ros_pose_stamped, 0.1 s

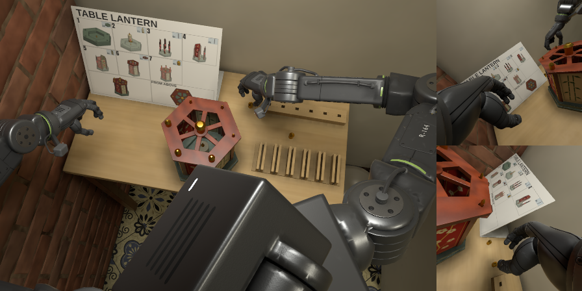R 489 -211 174, -1 1 -100, 94 33 0, 30, tips 13 18 104, 20 61 106, 5 61 106, -9 34 56, -18 33 50. L 516 198 260, -4 -27 -96, -74 66 -15, 30, tips 13 -17 105, 20 -60 106, 5 -60 105, -8 -34 56, -18 -33 50. Base. Camera 81 29 1063, 32 -11 -94, -34 -94 0
right_pose: {position: {x: 0.4891, y: -0.2112, z: 0.1743}, orientation: {x: -0.579, y: -0.815, z: -0.002, w: 0.005}}
right_gripper: {position: 0.0301}
right_thumb: {thumb_x: 0.0127, thumb_y: 0.0182, thumb_z: 0.1044}
right_index: {index_x: 0.0204, index_y: 0.0607, index_z: 0.1057}
right_middle: {middle_x: 0.0049, middle_y: 0.0611, middle_z: 0.1056}
right_ring: {ring_x: -0.0086, ring_y: 0.0337, ring_z: 0.0556}
right_little: {little_x: -0.0180, little_y: 0.0328, little_z: 0.0500}
left_pose: {position: {x: 0.5164, y: 0.1981, z: 0.2600}, orientation: {x: 0.398, y: -0.907, z: 0.117, w: 0.073}}
left_gripper: {position: 0.0304}
left_thumb: {thumb_x: 0.0128, thumb_y: -0.0175, thumb_z: 0.1051}
left_index: {index_x: 0.0200, index_y: -0.0604, index_z: 0.1058}
left_middle: {middle_x: 0.0051, middle_y: -0.0604, middle_z: 0.1053}
left_ring: {ring_x: -0.0080, ring_y: -0.0337, ring_z: 0.0557}
left_little: {little_x: -0.0179, little_y: -0.0331, little_z: 0.0500}
base: {forward: 0.0000, left: 0.0000, turn_left: 0.000}

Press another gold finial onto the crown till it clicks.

right_pose: {position: {x: 0.5226, y: -0.2368, z: 0.1076}, orientation: {x: -0.668, y: -0.744, z: 0.001, w: -0.001}}
right_gripper: {position: 0.0303}
right_thumb: {thumb_x: 0.0125, thumb_y: 0.0177, thumb_z: 0.1044}
right_index: {index_x: 0.0196, index_y: 0.0613, index_z: 0.1057}
right_middle: {middle_x: 0.0049, middle_y: 0.0612, middle_z: 0.1056}
right_ring: {ring_x: -0.0086, ring_y: 0.0341, ring_z: 0.0547}
right_little: {little_x: -0.0177, little_y: 0.0328, little_z: 0.0501}
left_pose: {position: {x: 0.5163, y: 0.1984, z: 0.2599}, orientation: {x: 0.398, y: -0.907, z: 0.117, w: 0.073}}
left_gripper: {position: 0.0303}
left_thumb: {thumb_x: 0.0129, thumb_y: -0.0174, thumb_z: 0.1052}
left_index: {index_x: 0.0200, index_y: -0.0605, index_z: 0.1058}
left_middle: {middle_x: 0.0051, middle_y: -0.0611, middle_z: 0.1053}
left_little: {little_x: -0.0178, little_y: -0.0332, little_z: 0.0501}
base: {forward: 0.0001, left: 0.0000, turn_left: 0.001}
